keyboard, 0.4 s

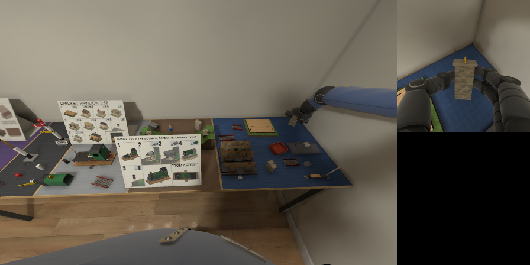R 697 638 732, 36 77 53, 83 0 -56, 34, tips 0 -28 175, 15 28 177, -15 29 177. Base. Camera 750, 0 73 68, 100 1 0

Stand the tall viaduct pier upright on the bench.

> d4 f1 s1 i11 e7 l9 x15
